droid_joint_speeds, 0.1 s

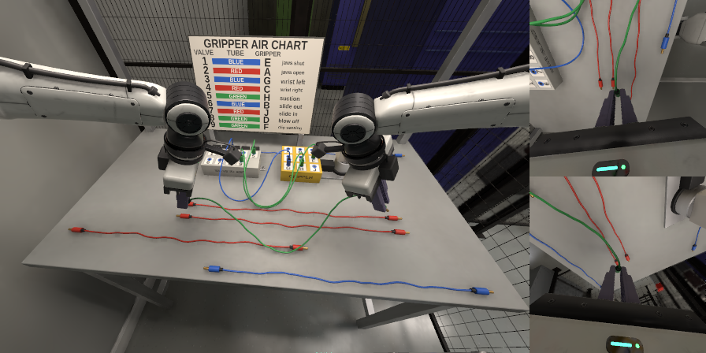R joints 110 36 -116 111 92 -103 20, 405 -289 984, -4 -54 -84, 77 -55 32, 13. L joints 110 29 -113 107 96 -90 -14, 434 190 975, 5 33 -94, -100 -3 -6, 13. Torso joints 389. Camera 150 -3 1358, 68 -2 -73, -3 -100 0

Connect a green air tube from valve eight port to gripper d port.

[0.04, -0.13, 0.28, -0.41, 0.05, 0.15, 0.26, 1.00, -0.08, 0.17, 0.23, -0.38, 0.10, 0.21, -0.37, 1.00, 0.000]
